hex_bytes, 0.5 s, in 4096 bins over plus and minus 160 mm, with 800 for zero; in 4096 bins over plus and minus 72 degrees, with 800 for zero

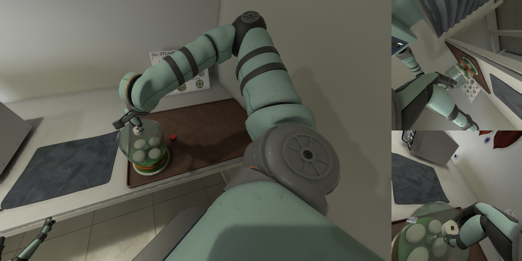R -203 337 325, -1 100 -1, -72 0 69, 26, tips 14 20 104, 18 60 105, 4 57 104. L -420 411 36, -34 21 91, -94 0 -35, 81, tips 13 10 103, 18 -89 104, 3 -90 105. Base. Head -44 47. Camera 1551, 0 73 68, 100 -1 0

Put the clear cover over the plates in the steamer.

7E1815A2F804815800DC1800800800800800800800800800800800800800800800000800800800800800800800800800800800800800800
